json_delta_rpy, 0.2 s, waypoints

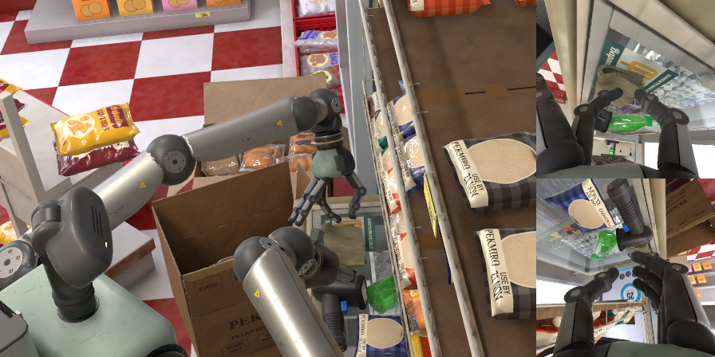R 416 -221 1007, 57 23 -79, -38 93 0, 19, tips 0 -19 145, 23 17 147, 0 18 147, -23 17 147. L 673 -22 866, -27 -39 -88, 89 -45 -7, 15, tips 0 22 145, 23 -103 129, 0 -11 147, -23 -104 128. Camera -379 -1018 2109, 52 60 -61, 69 -71 -11

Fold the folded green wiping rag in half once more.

{"right": {"position": {"x": -0.1, "y": 0.0, "z": 0.0}, "rotation": {"roll": -0.1, "pitch": 0.0, "yaw": 0.0}, "thumb": {"thumb_x": 0.0, "thumb_y": -1.0, "thumb_z": 0.2}, "index": {"index_x": 0.0, "index_y": 0.1, "index_z": 0.0}, "middle": {"middle_x": 0.0, "middle_y": 0.0, "middle_z": 0.1}, "ring": {"ring_x": 0.0, "ring_y": 0.1, "ring_z": 0.0}}, "left": {"position": {"x": 0.0, "y": -0.1, "z": -0.1}, "thumb": {"thumb_x": 0.0, "thumb_y": -0.1, "thumb_z": 0.0}, "index": {"index_x": 0.0, "index_y": -1.9, "index_z": -0.9}, "middle": {"middle_x": 0.0, "middle_y": -0.3, "middle_z": 0.2}, "ring": {"ring_x": 0.0, "ring_y": 0.2, "ring_z": -0.2}}}
